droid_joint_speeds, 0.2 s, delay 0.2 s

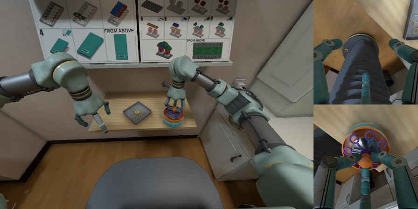R joints 76 25 -62 96 138 -147 -157, 513 -124 109, -1 -1 -100, 22 -98 0, 23, tips 0 -19 145, 16 9 145, -18 10 145. L joints 96 52 -82 125 -122 122 11, 396 232 160, 0 0 -100, 94 -35 0, 99, tips 0 58 147, 50 -29 147, -50 -29 147. Torso joints 297. Base. Head -3 44. Camera 108 -4 535, 71 -4 -70, -5 -100 0

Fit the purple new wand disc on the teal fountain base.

[0.13, 0.05, -0.23, -0.03, -0.14, 0.32, 0.75, 0.94, 0.000, 0.000, 0.000, 0.000, 0.000, 0.000, 0.000, 0.000, 0.000, 0.00, 0.00, 0.00, 0.00, 0.00, 0.00, 0.00, 0.30, 0.000, 0.000, 0.000, 0.000, 0.000, 0.000, 0.000, 0.000, 0.000, 0.000, 0.000, 0.000, 0.00, 0.00, 0.00]
